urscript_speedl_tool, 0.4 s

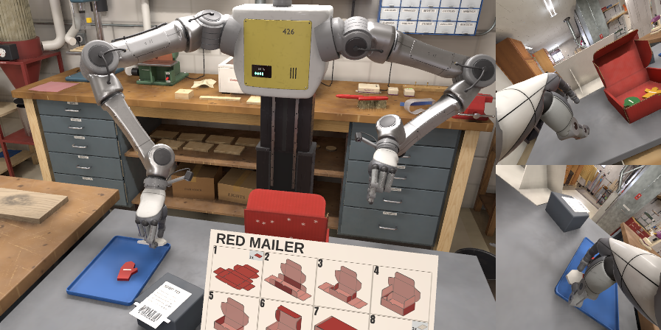R -255 686 934, 0 100 -2, -18 -2 -98, 16, tips 16 27 122, 18 70 123, 7 48 70, -11 46 62. L 335 573 980, -26 89 -37, 18 42 89, 34, tips 13 -16 134, 16 -86 136, 7 -47 81, -11 -44 72. Base. Camera 1568, 0 43 90, 100 1 0

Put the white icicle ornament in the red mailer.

speedl(in_tool([0.164, -0.078, -0.048, 0.02, -0.02, -0.06]), a=5) # right
rq_move(254) # right
set_thumb([0.000, 0.000, 0.000]) # right
set_index([0.000, 0.000, 0.000]) # right
set_middle([0.000, 0.000, 0.000]) # right
set_ring([0.000, 0.000, 0.000]) # right
speedl(in_tool([-0.001, 0.000, 0.000, 0.00, 0.00, 0.00]), a=5) # left
rq_move(173) # left
set_thumb([0.000, 0.000, 0.000]) # left
set_index([0.000, 0.000, 0.000]) # left
set_middle([0.000, 0.000, 0.000]) # left
set_ring([0.000, 0.000, 0.000]) # left
set_base([0.000, 0.000, 0.000])
